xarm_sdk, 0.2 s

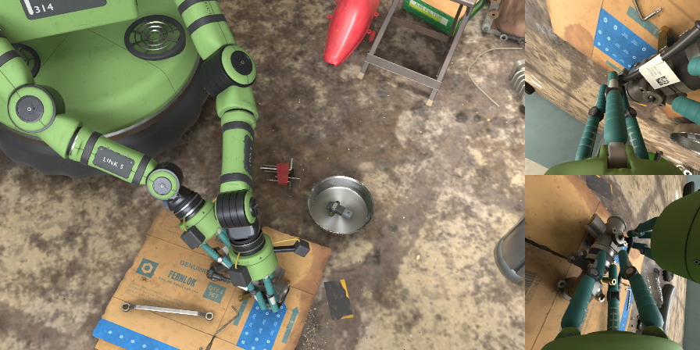R 617 214 93, 68 48 -56, 46 32 83, 22. L 710 248 87, 49 15 -86, -82 -25 -51, 18. Camera 1145 95 1264, -52 16 -84, 28 96 1
right.set_servo_cartesian([617.5, 214.5, 93.1, 123.8, -0.1, 124.8])
right.set_gripper_position(187)
left.set_servo_cartesian([709.6, 247.5, 86.7, -149.1, -0.1, -73.3])
left.set_gripper_position(149)

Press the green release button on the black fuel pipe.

right.set_servo_cartesian([614.1, 209.8, 77.2, 125.5, -0.6, 124.4])
right.set_gripper_position(188)
left.set_servo_cartesian([708.7, 247.1, 88.7, -149.5, 0.1, -73.4])
left.set_gripper_position(0)
